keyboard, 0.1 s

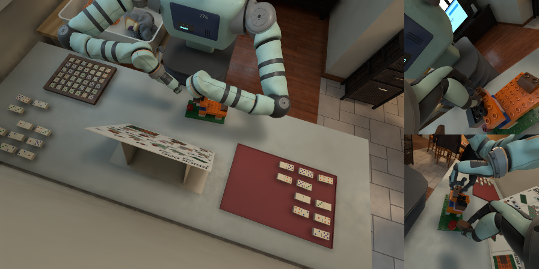R -64 712 503, 17 97 19, 76 0 -65, 4, tips 14 27 104, 14 50 105, 6 38 52. L 63 717 509, 5 100 3, -16 3 -99, 9, tips 13 -24 104, 13 -54 105, 6 -37 55. Base. Camera 1597, 6 92 39, 100 -6 0

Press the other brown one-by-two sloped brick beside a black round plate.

R> x4 L> r4
